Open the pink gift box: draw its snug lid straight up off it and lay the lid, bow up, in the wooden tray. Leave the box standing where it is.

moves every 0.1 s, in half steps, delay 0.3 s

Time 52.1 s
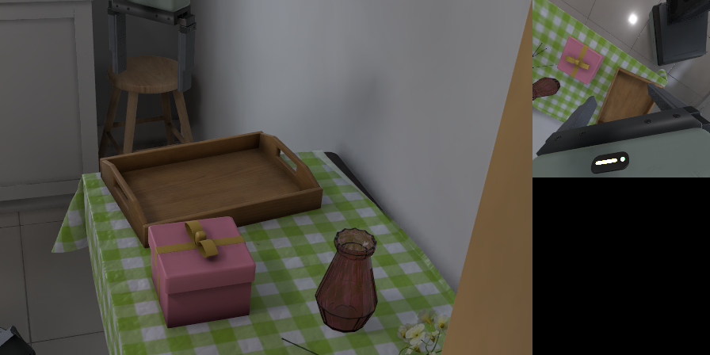C531 R464623527500600500411500545110e440556534

hold
R502500497500498500500
R510500488500490500500
R523500472500478500500
R534500453500466500500
R545500436500454500500
R551500423500446500500
R554500414500440500500
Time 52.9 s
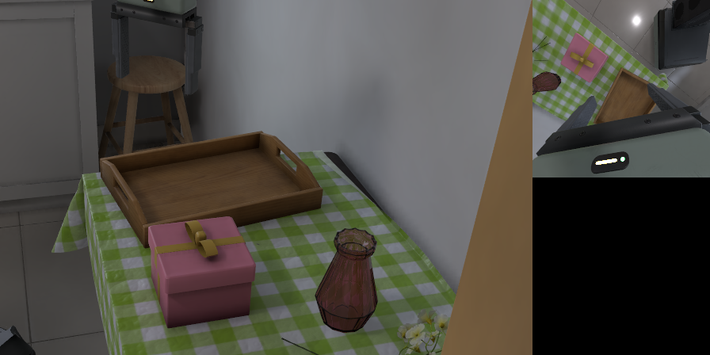C531 R467623522500600500406500535110e442556531

R555500409498440499500
R549500411498442499500
R541500420498448499500
R532500435499460497500
R522500455501472498500
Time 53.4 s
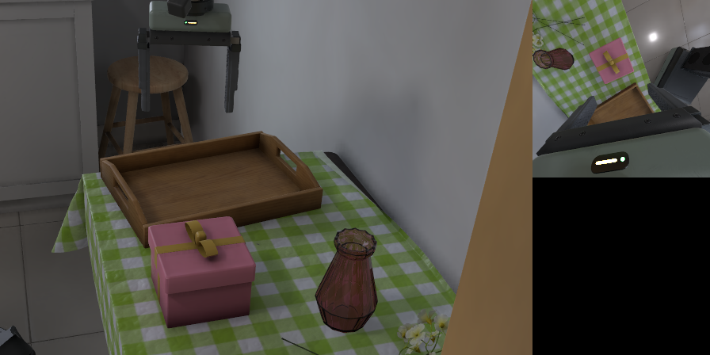C531 R481623500499600500402499483110e457556512

R510500476500486500500
R503500492498496499500
hold
hold
hold
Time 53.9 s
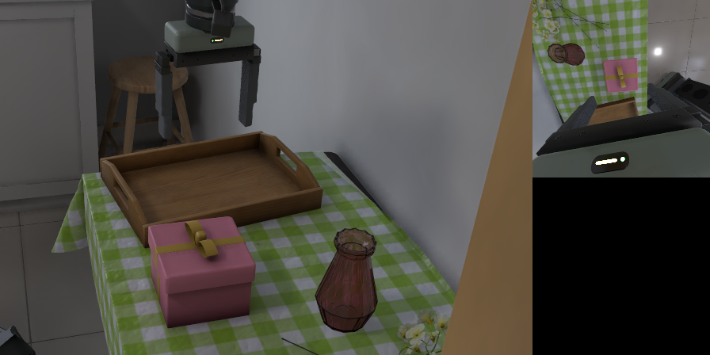C531 R488623487500600500410500456110e465556498

R500502500
R500508500e502508501
R500518500e502518501
R500530500e502530501
R500542500e502538501
R500550500e503544499
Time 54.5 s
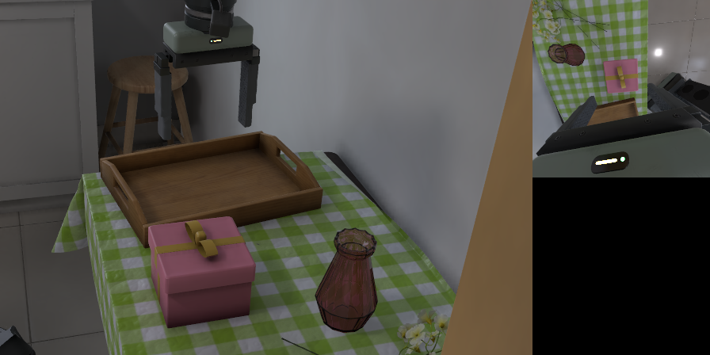C531 R488624488500600500410500456110e465557498

R500558500e502544501
R500558500e502544501
R500556500e502544501
R500558500e502544501
R500558500e502544501
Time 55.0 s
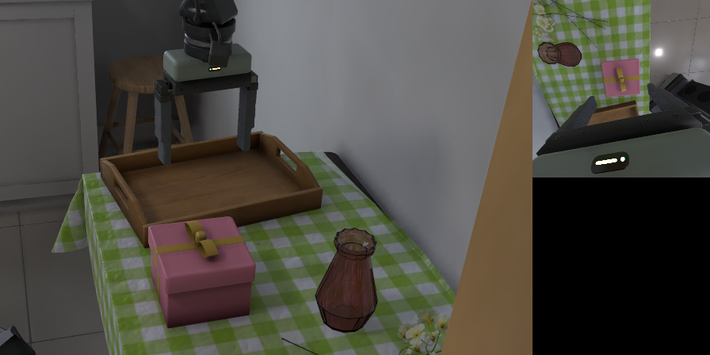C531 R488634488500600500410500456110e465567498

R500556500e502544501
R500556500e502544501
R500558500e502544501
R500556500e502544501
R500556500e502544501
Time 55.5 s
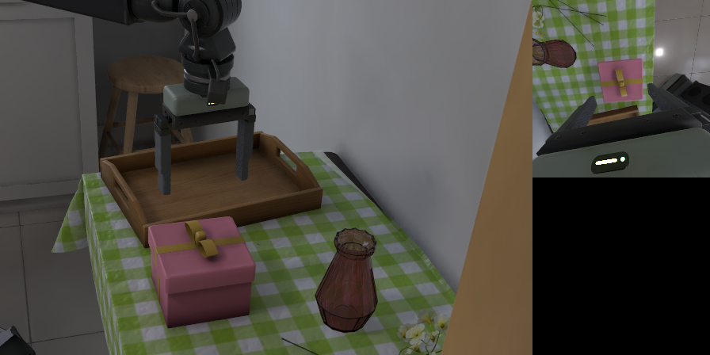C531 R488647487500600500410500456110e465580498

R500558500e502544501
R500558500e502544501
R500556500e502544501
R500554500e502544501
R500548500e502544501
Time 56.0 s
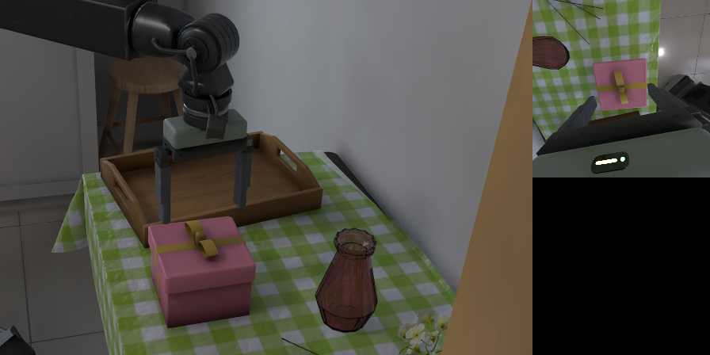C531 R488659487500600500410500456110e465592498

R500538500e502538501
R500522500e502522501
hold
hold
hold
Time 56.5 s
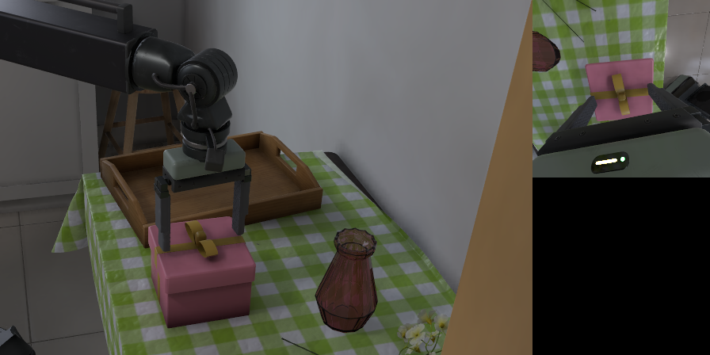C531 R488671487500600500410500456110e465604498

hold
R500500500500500500460
R500500500500500500460
R500500500500500500460
R500500500500500500460
R500500500500500500460
R500500500500500500460
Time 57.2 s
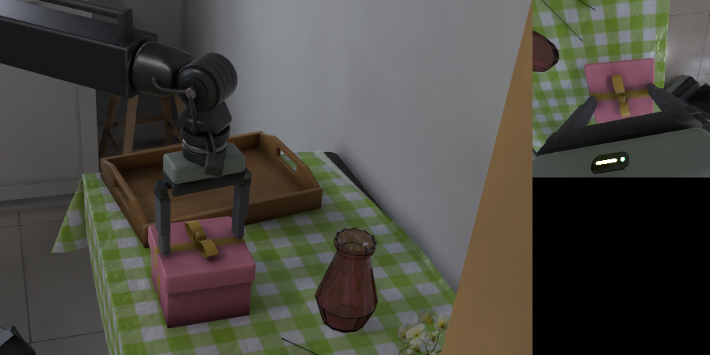C531 R488672487500600500410500456108e465605498

R500500500500500500460
R500500500500500500460
R500500500500500500460
R500500500500500500470
hold
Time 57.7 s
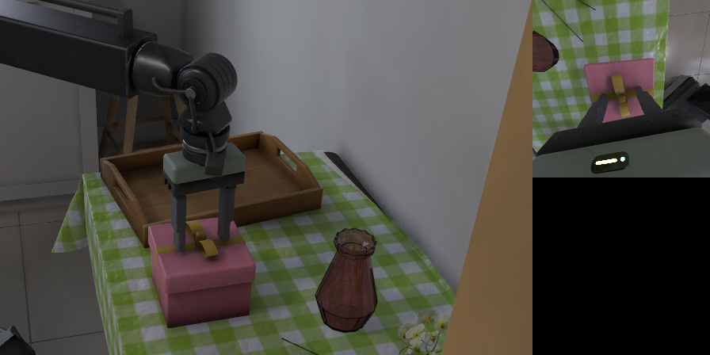C531 R488672487500600500410500456046e465605498

hold
hold
hold
hold
hold
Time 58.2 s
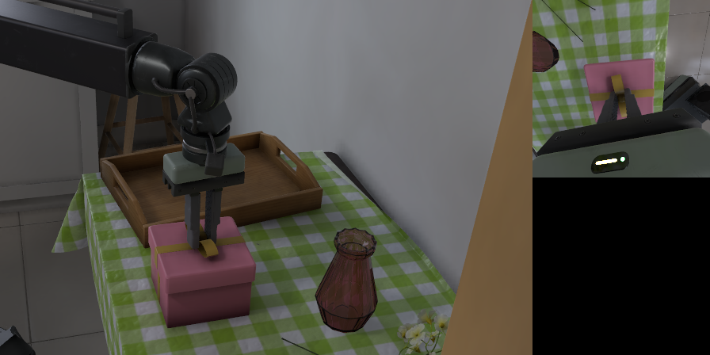C531 R488672487500600500410500456017e465605498

R500498500
R500486500e502486501
R500470500e502470501
R499454502e502460501
R499448502e502456501
R502450501e502456501
R502458501e503458499
R500474500e501474498
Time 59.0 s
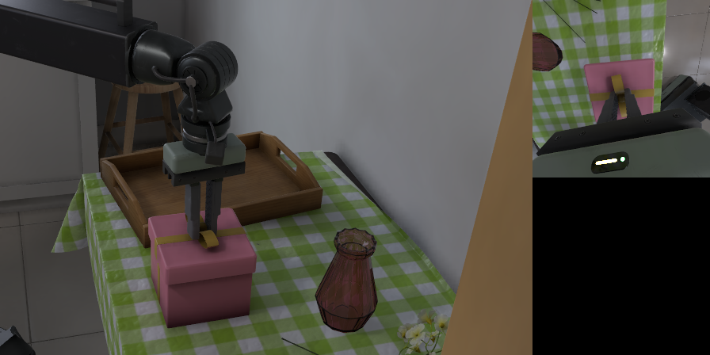C531 R487667487500600500410500456017e465600498

hold
hold
hold
hold
R501500503
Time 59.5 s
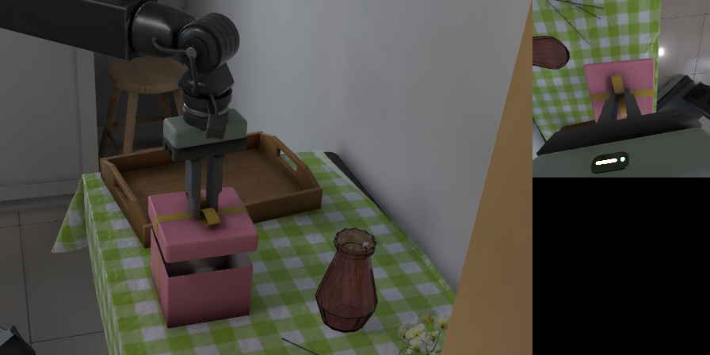C531 R488658488500600500410500456017e465591498

R503500518500498500500
R510500556500496500500
R518500606500494500500
R522500653500492500500
R516500685500490500500
R504500699502488501500
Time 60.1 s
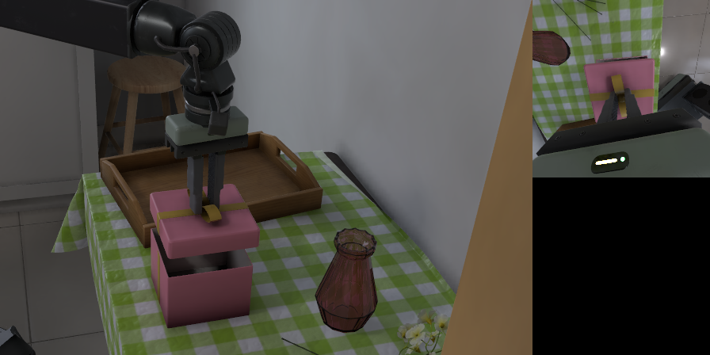C531 R488658493500600500411500455017e465591503

R494500700502488501500
R486500683502490501500
R481500654503492499500
R483500610503494499500
R488500561502496501500
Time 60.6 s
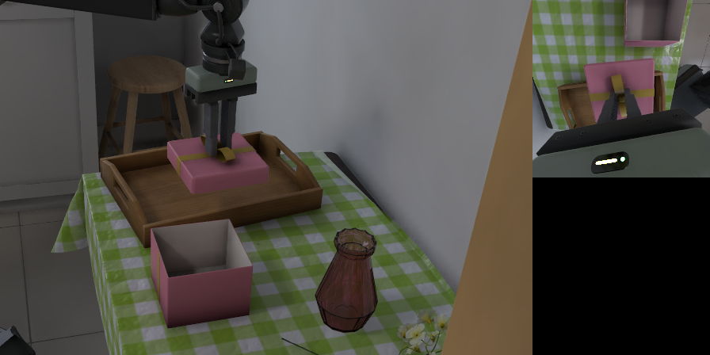C531 R491658541500600499416499447017e466591546

R496500521
hold
hold
hold
R498502499
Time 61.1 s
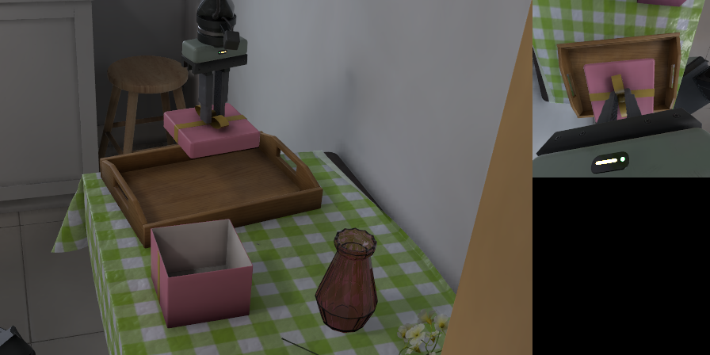C531 R487658567500600499418500442017e462591568

R498508499e498510499
R500522500e498522499
R502538501e500536500
R500550500e500544500
R500558500e498546499
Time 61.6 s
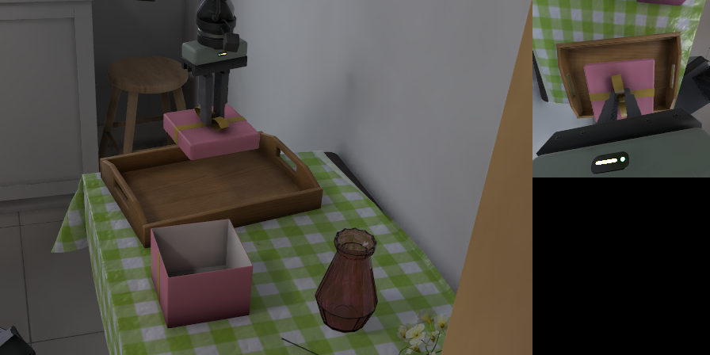C531 R487660566500600500418500442017e462592567

R500558500e498544499
R500558500e498544499
R500556500e498544499
R500556500e498544499
R500556500e498544499
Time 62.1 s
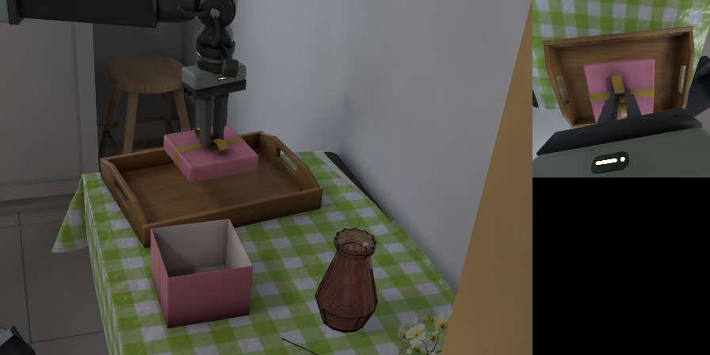C531 R487672566500600500418500442017e462604567

R500556500e498544499
R500548500e498544499
R500536500e498536499
hold
hold
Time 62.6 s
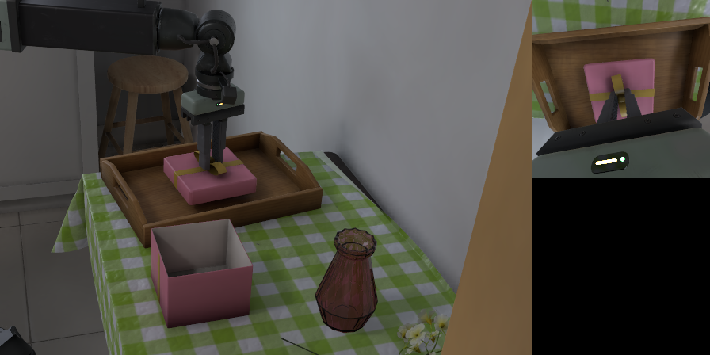C531 R487684566500600500418500442017e462616567

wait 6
R500500500500500500540
R500500500500500500540
R500500500500500500540
R500500500500500500540
R500500500500500500540
R500500500500500500536
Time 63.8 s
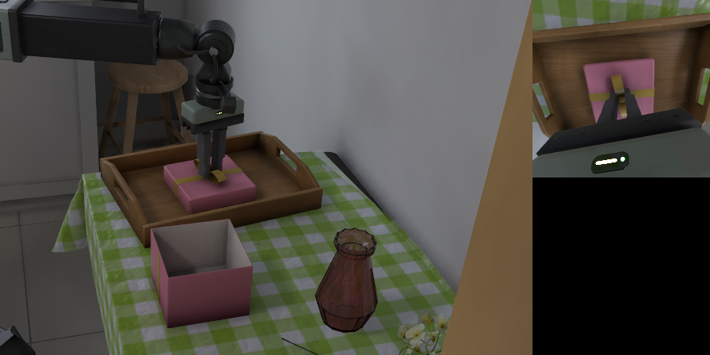C531 R487688566500600500418500442017e462621567

hold
hold
hold
hold
hold
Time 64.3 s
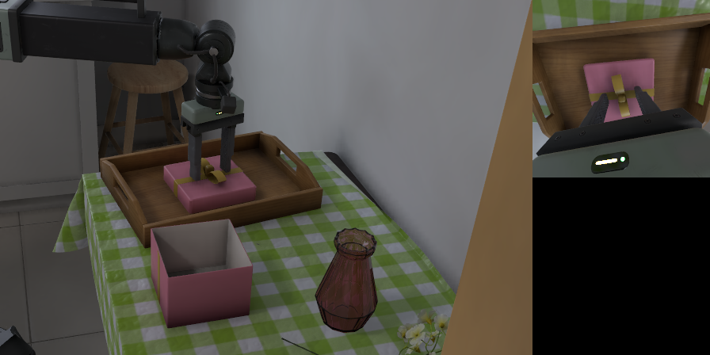C531 R487688566500600500418500442057e462621567

hold
R500496500
R500486500e498488499
R500472500e498472499
R500456500e498462499
R500444500e498456499
R500440500e498456499
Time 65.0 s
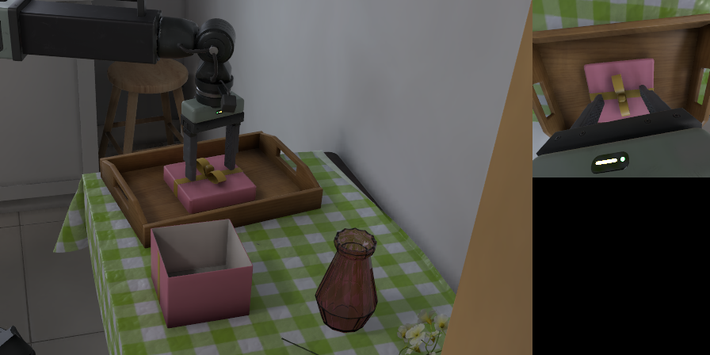C531 R487686566500600500418500442077e462619567

R500442500e498456499
R500444500e498456499
R500444500e498456499
R500450500e498456499
R500464500e498464499
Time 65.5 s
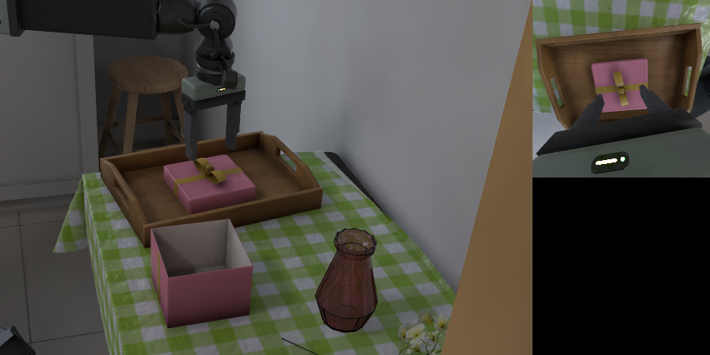C531 R487675566500600500418500442077e462608567

hold
hold
hold
hold
hold
